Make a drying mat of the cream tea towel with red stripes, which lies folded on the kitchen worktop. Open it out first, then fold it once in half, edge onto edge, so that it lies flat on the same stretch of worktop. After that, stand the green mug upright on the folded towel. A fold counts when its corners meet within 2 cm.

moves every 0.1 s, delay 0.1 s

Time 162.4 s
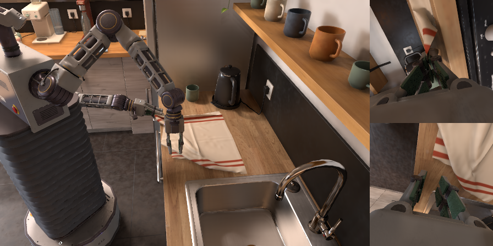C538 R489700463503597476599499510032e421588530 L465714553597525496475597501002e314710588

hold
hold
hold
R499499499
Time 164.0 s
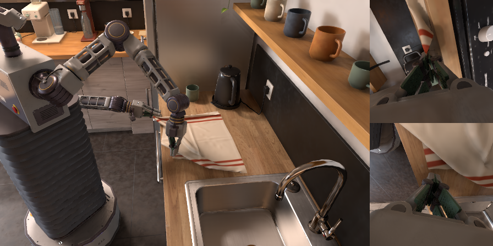C538 R488709468491597477593500463000e425600536 L462716553597525498475597500002e311712587

R499513506500512500500 L495500499
R500514505501507500500 L495501499500499500500
R501513504 L496501500
R501512504 L496500499500499500500
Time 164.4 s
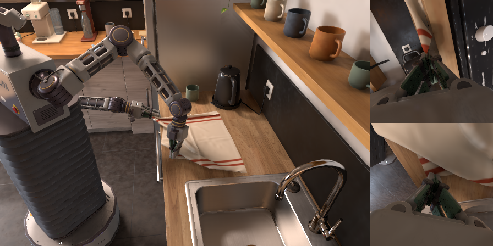C538 R488715470488597479586500450000e428606537 L461717553597525499475597500002e310713587

R501509504 L495500499
R500504502
hold
L499499500
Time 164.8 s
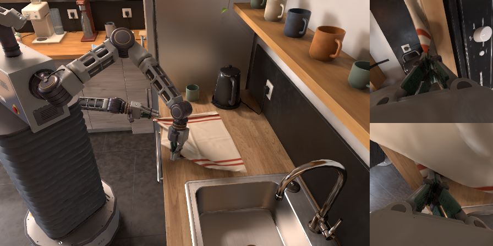C538 R489719471488597479587500450000e429608537 L460717552597525500475597500002e309714587

L499499500
hold
hold
R498500500
hold
R498501500
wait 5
R498501497499500501500
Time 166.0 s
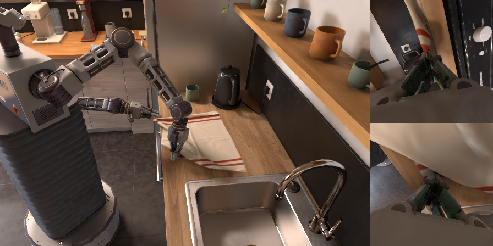C538 R489719471488597479587500450000e429608537 L460718553597525500475597500002e309714587

R496501491
R495501485
R493500483
R492499484
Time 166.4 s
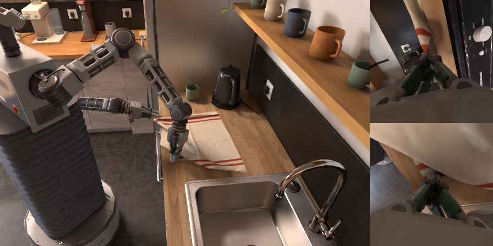C538 R488719468488597479587500450000e430608536 L460718553597525500475597500002e309714587

R492498484
R491497485
R491497486
R491498486
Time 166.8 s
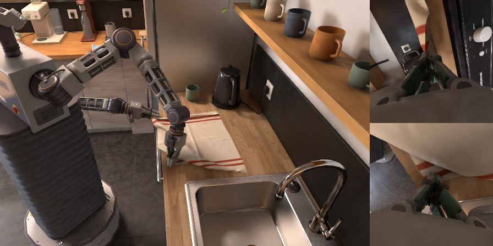C538 R485719461487597479587500450000e432607533 L460718552597525500475597500002e309714587

R490498486499500500500
R490497487
R490498487
R489500486
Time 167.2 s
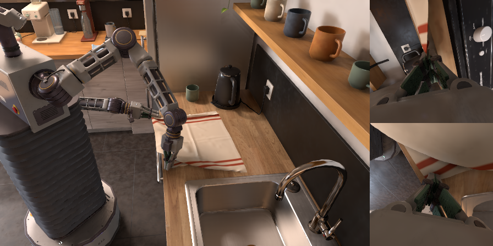C538 R482719456487597478587500450000e433606531 L460718553597525500475597500002e309714587

R489501486
R489501487
R488501488
R488499489
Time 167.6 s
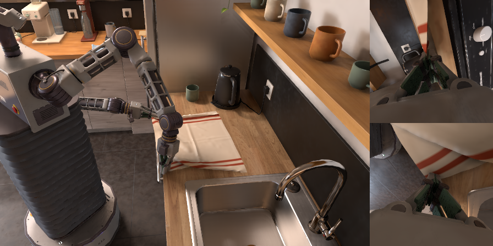C538 R478719450488597478587500450000e434604528 L460718553597525500475597500002e309714587

R488499491
R490499493
hold
hold
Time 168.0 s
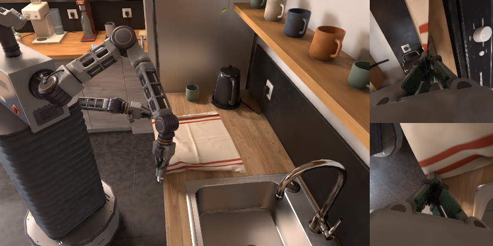C538 R474719446487597478586500450000e434603526 L460718552597525500475597500002e309714587

hold
hold
R495485498502510499534
R492473496504520497500
R491476496507523496500
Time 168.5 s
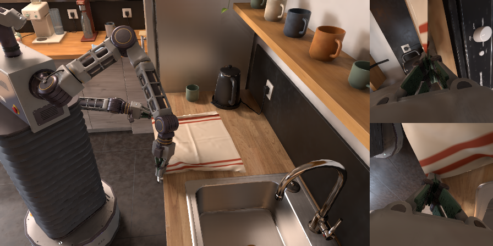C538 R473717446487597480583500445000e434602525 L460718553597525500475597500002e309714587

R490485497510521495500
R491492498512520494500
R493495499514519492500
R493497499515518492500
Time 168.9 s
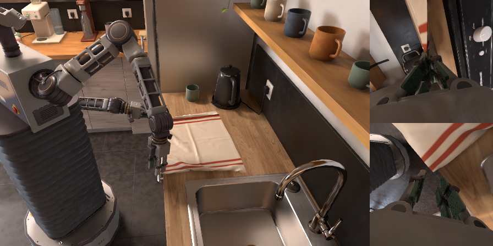C538 R470710445490599497562504421034e434594518 L460718553597525500475597500002e309714587

R492498498515518492500
R492499499515518492500
R492499499514518492500
R492499499514518492500
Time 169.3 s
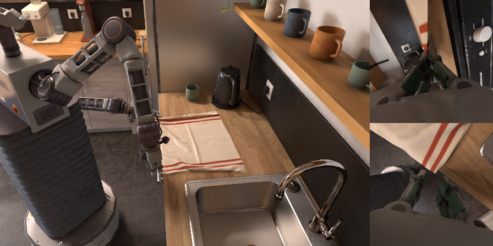C538 R468709444505598521539517410034e434586502 L460718552597525500475597500002e309714587

R492499500515518492500
R493500500515518492500
R493500500514518492500
R493500500514518492500
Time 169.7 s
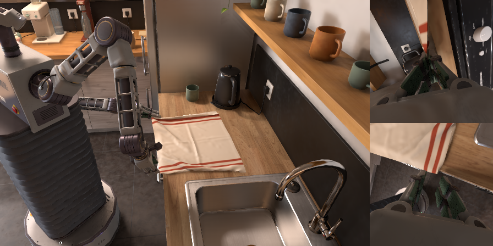C538 R465710444524590537517534407034e433582486 L460718553597525500475597500002e309714587

R493501501515518493500
R493502502515518495500e503508473
R493503502516518496500e510515483
R493504503516518497500e509515481
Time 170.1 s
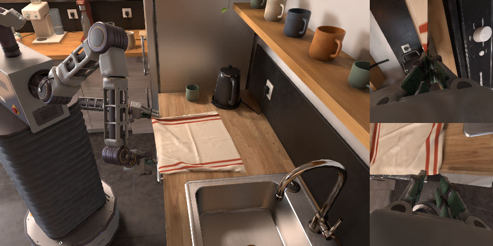C538 R463711444544577546496553415034e432582473 L460718552597525500475597500002e309714587

R494504503516518497500e508515481
R494504503516518497500e509517482
R493505503516518497500e507517480
R494504504515519496500e507519482
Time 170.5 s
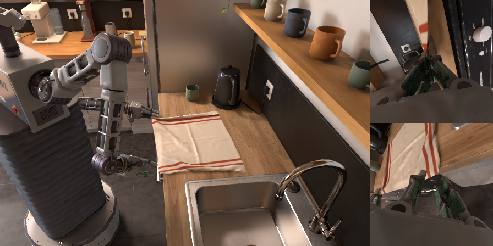C538 R460713446561563549478572434034e436589465 L460718553597525500475597500002e309713587

R494505504516519496500e507519482
R495505503516518497500e505520481
R494505503516518497500e506521484
R494504503515518496500e504520482
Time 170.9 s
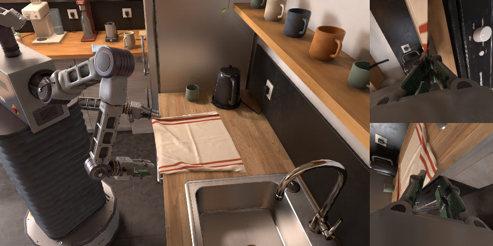C538 R458716447576548543467586461034e438597457 L460718553597525500475597500002e309714587

R494504503514517497500e500517479
R496502502509511498500
hold
hold
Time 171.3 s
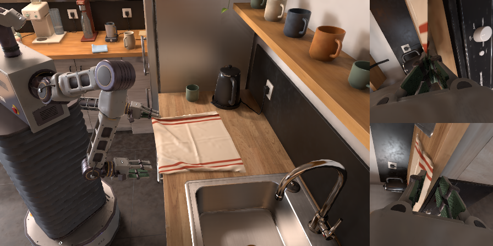C538 R457718448587538532465593487034e439603450 L460718553597525500475597500002e309713587

hold
R501502510501503499500e503505502
R504505520501506497500e505509502
R506506524501508497500
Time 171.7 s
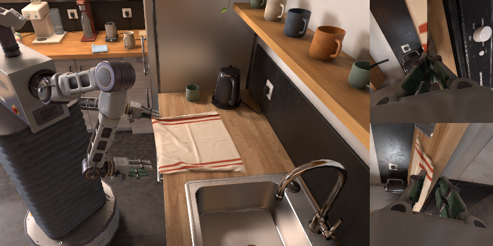C538 R457719450588537530465593488034e439604450 L460718553597525500475597500002e309714587

R507506523501507497500
R509505520501506498500
R513504516500505498500e502505498
R515501511e505502508
